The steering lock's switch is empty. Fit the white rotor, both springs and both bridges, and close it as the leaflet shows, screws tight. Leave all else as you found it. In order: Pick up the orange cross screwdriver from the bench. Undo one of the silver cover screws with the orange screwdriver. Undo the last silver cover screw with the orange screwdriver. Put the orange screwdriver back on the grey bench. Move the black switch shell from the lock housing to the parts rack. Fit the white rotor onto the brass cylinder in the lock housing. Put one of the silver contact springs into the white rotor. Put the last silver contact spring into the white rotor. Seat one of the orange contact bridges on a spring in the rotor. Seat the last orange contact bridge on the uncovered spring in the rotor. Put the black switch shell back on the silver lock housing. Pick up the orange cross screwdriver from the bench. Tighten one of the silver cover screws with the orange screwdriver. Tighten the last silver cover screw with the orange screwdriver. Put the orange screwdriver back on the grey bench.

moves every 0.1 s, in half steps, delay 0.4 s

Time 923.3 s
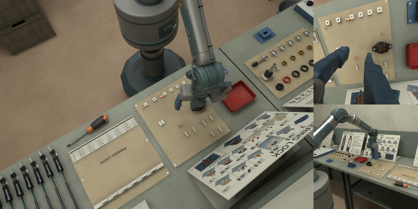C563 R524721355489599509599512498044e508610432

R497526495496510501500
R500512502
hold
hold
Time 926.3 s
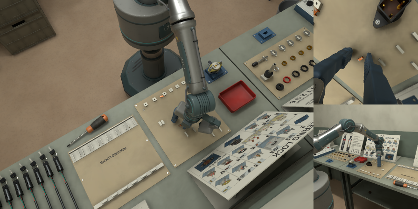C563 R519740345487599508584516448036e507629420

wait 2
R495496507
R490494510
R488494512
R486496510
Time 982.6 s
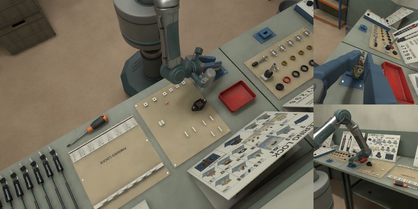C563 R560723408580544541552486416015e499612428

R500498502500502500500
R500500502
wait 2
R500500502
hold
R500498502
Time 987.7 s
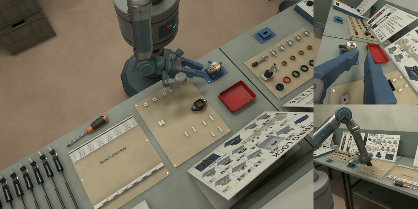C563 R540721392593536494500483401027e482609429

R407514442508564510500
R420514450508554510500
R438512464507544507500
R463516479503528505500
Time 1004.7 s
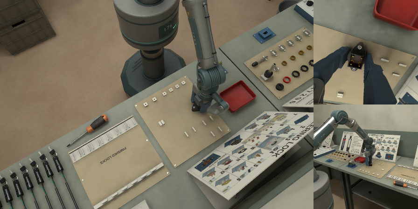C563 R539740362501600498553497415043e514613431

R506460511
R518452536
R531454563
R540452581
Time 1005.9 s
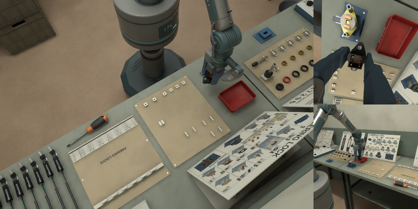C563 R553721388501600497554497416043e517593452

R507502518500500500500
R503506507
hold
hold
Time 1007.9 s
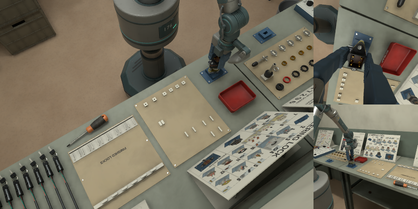C563 R560723405501600498555497417043e521590460

R500500502
R500504502500498500500
R498506502
R498508502
R500508502
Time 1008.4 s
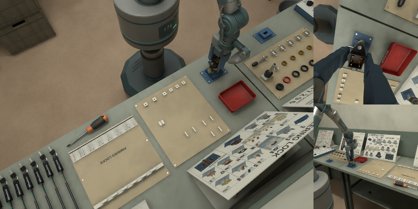C563 R560723405501600498555497417043e521590460

R500508502
R500508502
R500508502
R500506502
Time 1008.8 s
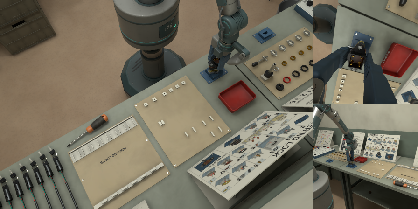C563 R560725405501600498556497417043e522590459

R500506502
R500508502
R500508502
R500506502
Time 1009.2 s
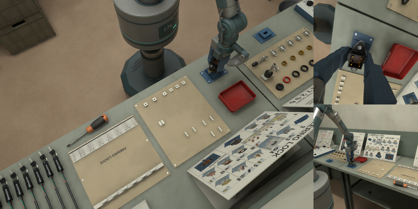C563 R560727405501600498556497417043e523592458

R500496502
hold
hold
hold
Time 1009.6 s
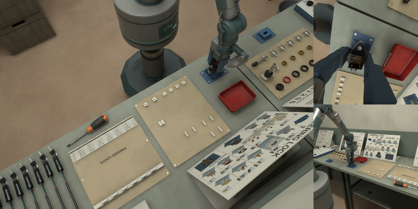C563 R560729405501600498556498417043e523592457

hold
hold
hold
R500498502500500500515
R500498502500500500511
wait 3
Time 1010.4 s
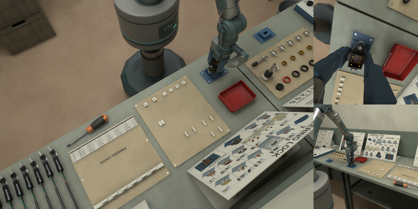C563 R560729405501600498556497417043e523592457

hold
hold
R500496498
hold
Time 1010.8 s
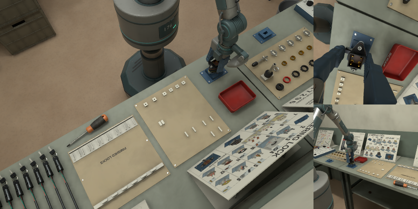C563 R561729405501600498556497417054e523592457

R500496500
hold
hold
R500498502
R500486502
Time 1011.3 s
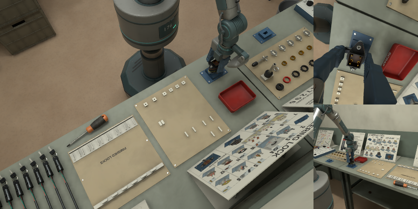C563 R561728404501600498556497417054e523593457

R500464500
R485440493498500500500
R459426482496500501500
R426428470495500503500
R404438459493500505500
R391456453493498507500
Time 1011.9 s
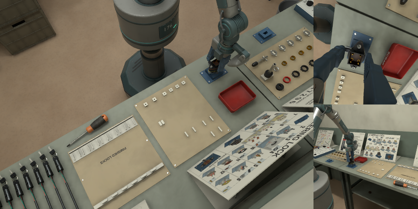C563 R561725404501600498556498417054e522591458

R385474452493498507500
R381488449495500507500
R381494449494500509500
R381498451492500509500
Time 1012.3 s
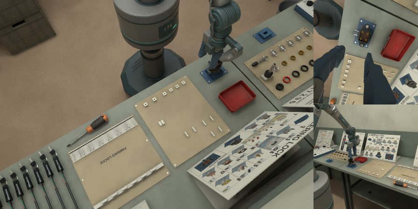C563 R547711398500600494556495417054e511584464

R381498451492500509500
R379498450492498509500
R380498448494498509500
R381498451494500511500
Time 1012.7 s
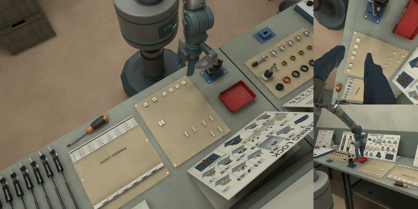C563 R522707386496599489557494418054e501582462

R381498451496500511500
R381498451496498511500
R380498448496500511500
R381506449494500511500
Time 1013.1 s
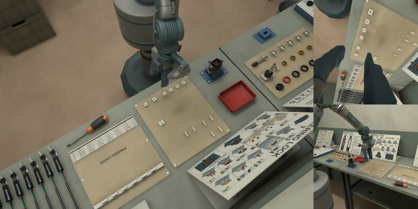C563 R496707375491598485558493419054e492583457

R383520451496500511500
R391538455496500511500
R402556459498500512500
R417562466498498512500
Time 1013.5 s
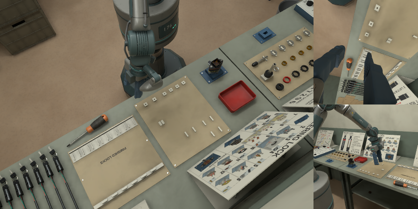C563 R470707363484597482559495419054e483587451

R434556473498498510500
R455544481497500507500
R477536492
R492522498
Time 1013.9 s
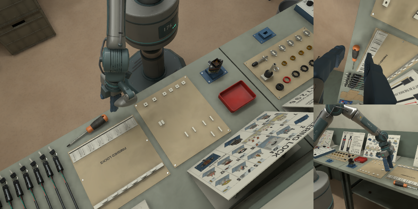C563 R447715353478596481559498419054e473597441

R500510502
R500500502
hold
hold
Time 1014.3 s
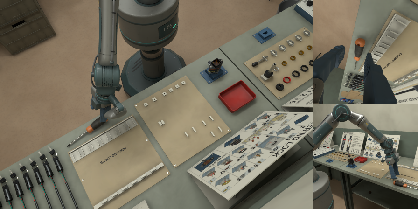C563 R436726348473594480560500420054e469605434

hold
hold
hold
hold
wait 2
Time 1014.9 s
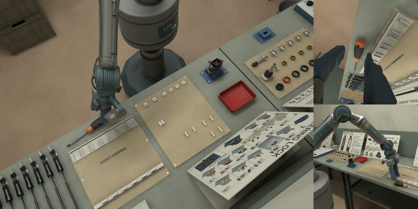C563 R436727348473594480560500420054e468606433

R494514501500498500486
R488532500500496500500
R485542501
R487538502500498500500
R493532503
R497524504
R499512504
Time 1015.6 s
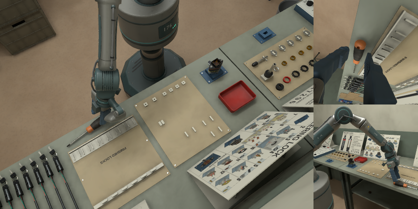C563 R434732348473594479561500421040e467608432

hold
R502496502
hold
hold
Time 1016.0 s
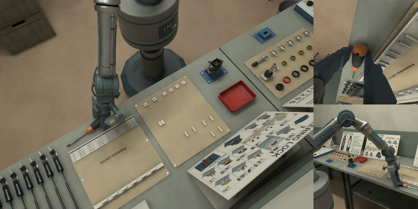C563 R433739348473594480561500421040e466613429

R500500502
R499504504
R499506504
R499506504
R500506502
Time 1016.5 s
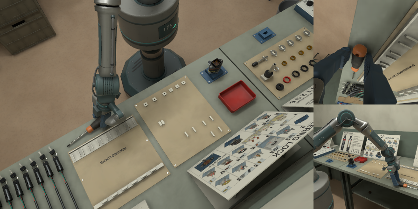C563 R433739348473594479561500421040e466613428

R499506504
R500496502
hold
hold
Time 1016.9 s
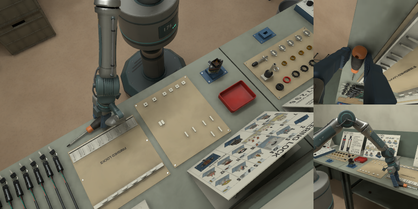C563 R433741348473594479561500421040e466614428

hold
hold
hold
R500498502500500500460
hold
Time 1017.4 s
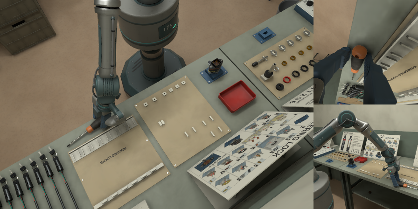C563 R433741348473594479561500421040e465614428

hold
hold
hold
hold
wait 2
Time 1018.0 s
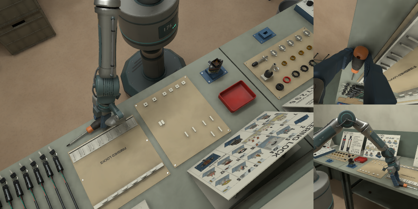C563 R433741348473594480561500421033e465614428

R499476504
R505454505500496502500
R524440515507474505500
R547442529516452511500
R570448540523432517500
R583454546527418519500
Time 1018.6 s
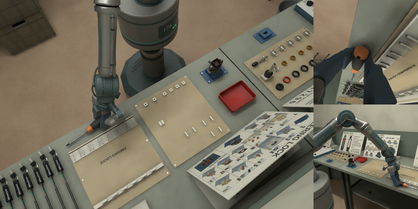C563 R433738348473594479562500421032e466613428

R588458549531412520500
R588458551531412520500
R586460551531412520500
R586458551531410520500
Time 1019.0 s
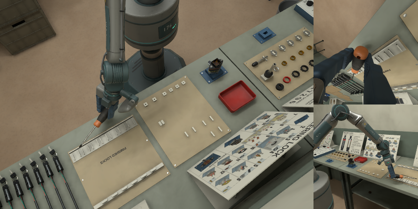C563 R445727354472594480587516453032e472603435

R588458551531410520500
R588458551530412522500
R588458549530412522500
R588458549530412522500
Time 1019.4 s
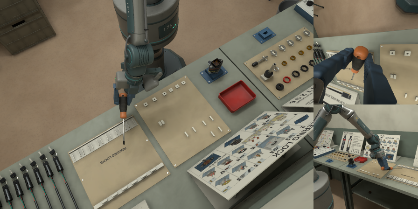C563 R463719365470594481592534521032e482593444

R588458549532414524500
R588458549532414524500
R588460549532414524500
R584460549530416524500
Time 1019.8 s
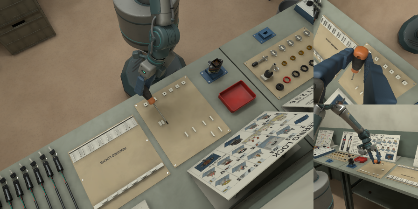C563 R482710376467592481550534579032e492585455

R575468543526424521500
R566482537523436519500
R553508531514462511500
R542528524
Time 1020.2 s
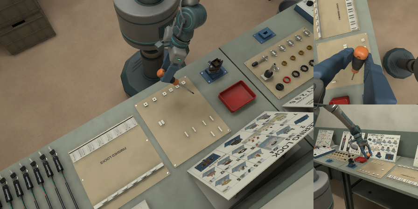C563 R501702386463590479485516597032e500580465

R529532518
R520526514
R516520513
R518518514
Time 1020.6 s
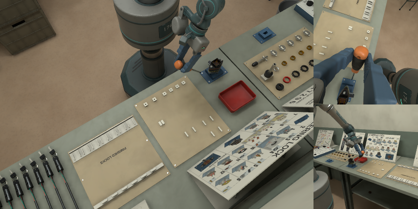C563 R514701394461589476448500585032e506579471

R516514511
R514508511
R520494514505498493500
R527482519510498488500
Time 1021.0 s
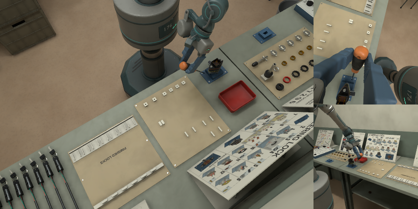C563 R519707396461589476449500586032e510581468

R530476522511500484500
R531478520511500484500
R531478520511500486500
R531480520511500486500
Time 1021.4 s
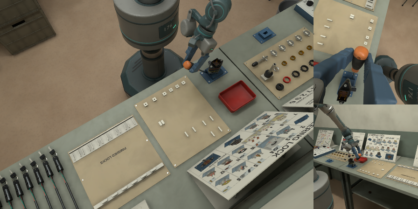C563 R523707399464591478448499585032e511581468

R530482522511500484500
R532484522513500484500
R534486523516500483500
R534488523516502483500
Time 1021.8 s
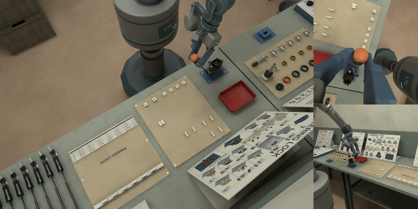C563 R530703403473595486447498585032e509579472

R534490525514502482500
R534490525514502482500
R536492523514502482500
R533494521512502482500
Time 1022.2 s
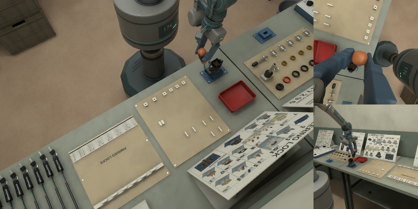C563 R537700407484598494447496585031e508578474

R521496516
hold
hold
hold
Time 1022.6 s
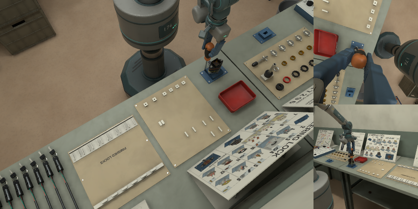C563 R544699412494600503448495585031e507578474

R493492497501500496500
R484484489501494496500
R475470479498462498500
R475458473498428502500
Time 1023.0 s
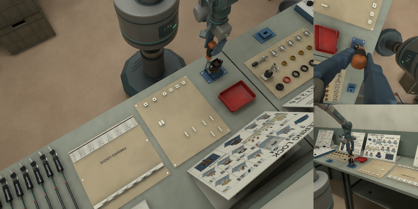C563 R546699413497600504448495585031e507577474

R482446476498414502500
R493440484500410502500
R502440492500410502500
R510446502500410500500
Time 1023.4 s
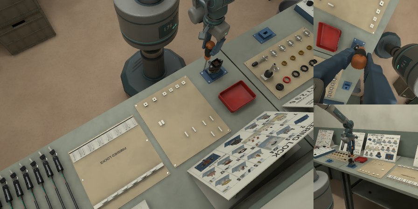C563 R542695409499600504432496574031e505577475

R519458520500410500500
R524472533500416500500
R517484526500448500500
R506494511500482500500
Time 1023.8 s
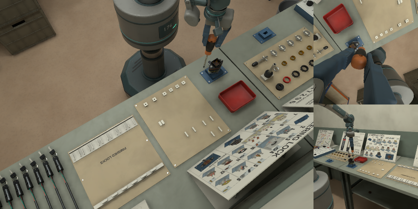C563 R541683406496600501401496516031e503575478

hold
hold
hold
hold
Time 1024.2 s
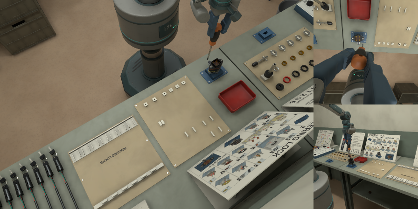C563 R545678411496600499406496467031e502573484

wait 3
R507496493
R514498482498498502500
R517500477
R516500479498500500500
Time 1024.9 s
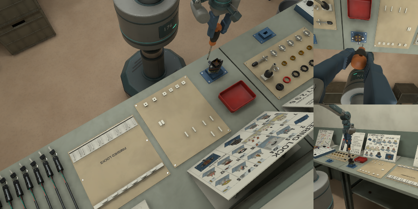C563 R545678410496600499406496467031e502573484

R511502486
R505506495
hold
hold
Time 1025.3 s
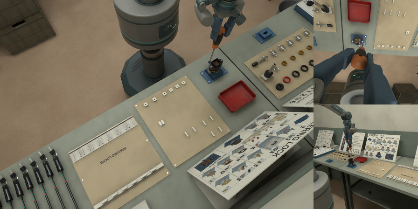C563 R548678406495600498406495467031e504574481

hold
R500500502
R500506502
R500508502
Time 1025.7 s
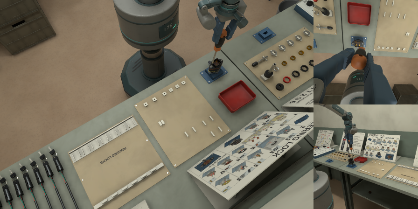C563 R549679405496600498406495467031e505575479

R499508504
R497508504
R498508502
R500508502
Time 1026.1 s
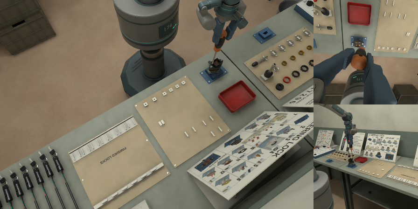C563 R550681405496600498406495467031e505576478

R500498502
hold
hold
hold
